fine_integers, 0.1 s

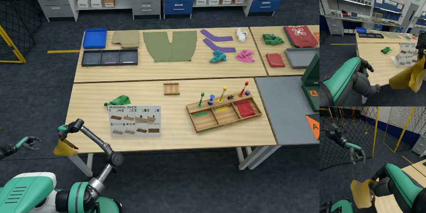R 423 -26 382, -37 34 -87, 67 74 0, 0, tips 15 43 122, 17 54 124, 7 45 63, -10 43 56, -22 42 51. L 423 157 311, -2 -71 -70, -100 1 2, 27, tips 15 -18 124, 15 -76 125, 6 -44 74, -10 -40 66, -21 -39 60. Base. Camera -204 -635 1725, 53 -3 -84, -5 -100 0
42336,-2609,38228,-9488,-24648,-2543,0,1451,4310,12238,1656,5391,12440,665,4509,6310,-974,4264,5589,-2179,4163,5106,42251,15744,31130,17507,-17434,7080,2707,1486,-1782,12403,1532,-7580,12535,610,-4398,7447,-997,-4029,6587,-2139,-3931,5952,0,0,0

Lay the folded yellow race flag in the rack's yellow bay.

42377,-2626,38221,-9486,-24643,-2540,0,2034,7366,10493,2344,2306,10525,663,4512,6304,-1070,4252,5606,-2138,4144,5171,41682,13937,31631,16935,-16949,5882,2688,1503,-1822,12405,1532,-7589,12534,607,-4400,7454,-997,-4039,6519,-2122,-3946,5903,-6,2,-1
